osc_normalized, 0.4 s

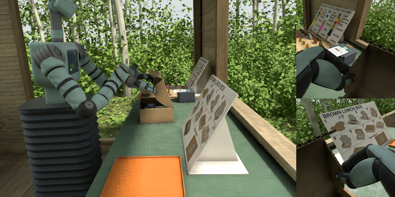R 526 -122 174, 75 34 -56, 42 -91 2, 0, tips 17 35 103, 17 48 106, 5 46 105. L 533 118 177, 73 -38 -56, -48 -88 -2, 0, tips 17 -34 103, 18 -46 107, 8 -46 105. Base. Camera 505 -1352 434, -1 97 -24, 100 0 -6

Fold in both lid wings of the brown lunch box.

[-0.157, -0.014, -0.280, 0.000, 0.000, 0.000, 1.00, 0.000, 0.000, 0.000, 0.000, 0.000, 0.000, 0.000, 0.000, 0.000, -0.150, 0.016, -0.277, 0.000, 0.000, 0.000, 1.00, 0.000, 0.000, 0.000, 0.000, 0.000, 0.000, 0.000, 0.000, 0.000, 0.000, 0.000, 0.000]
